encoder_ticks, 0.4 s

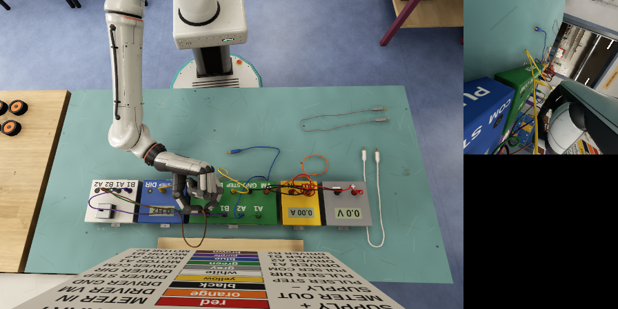R joints 17 47 83 -64 -75 -8, 870 0 112, 94 19 -28, -20 98 -1, 0, tips 25 54 155, 26 78 157, 9 65 88, -15 61 79, -31 59 72. Torso joints 495. Base. Camera 933 100 774, -32 -2 -95, 8 100 -5
2236,2587,2988,1316,1199,1958,0,25,54,155,26,78,157,9,65,88,-15,61,79,-31,59,72,495,0,0,2048

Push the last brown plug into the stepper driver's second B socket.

2253,2603,2986,1332,1170,1957,0,25,59,152,27,73,155,9,65,88,-15,61,79,-31,59,72,495,0,0,2048
